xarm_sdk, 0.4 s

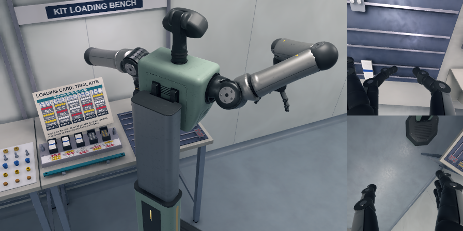R 411 -313 399, 0 0 -100, 0 100 0, 126, tips 0 -75 145, 23 74 147, 0 74 147, -23 74 147. L 351 472 88, 0 -1 -100, -83 56 -1, 32, tips 0 26 145, 23 -103 129, 0 -24 147, -23 -103 129. Base. Camera -956 -644 1312, 67 44 -60, 56 -83 1
right.set_servo_cartesian([411.4, -313.3, 398.9, -180.0, -0.1, 180.0])
right.set_gripper_position(850)
right.move_thumb(0.0, -75.3, 145.1)
right.move_index(23.0, 73.6, 146.7)
right.move_middle(0.0, 73.6, 146.7)
right.move_ring(-23.0, 73.6, 146.7)
left.set_servo_cartesian([351.5, 471.8, 88.0, -179.6, -0.2, -124.1])
left.set_gripper_position(218)
left.move_thumb(0.0, 25.8, 144.8)
left.move_index(23.0, -102.8, 128.8)
left.move_middle(0.0, -24.3, 146.5)
left.move_ring(-23.0, -102.6, 128.9)
base.move(0.0, 0.0, 0.0)

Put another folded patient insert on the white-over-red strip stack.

right.set_servo_cartesian([411.5, -313.6, 398.7, -180.0, 0.0, 180.0])
left.set_servo_cartesian([445.9, 452.7, 73.5, -179.9, 0.0, -124.2])
left.set_gripper_position(220)
left.move_index(23.0, -102.4, 129.5)
left.move_middle(0.0, -24.3, 146.4)
left.move_ring(-23.0, -102.4, 128.8)
base.move(0.2, 0.0, 0.0)
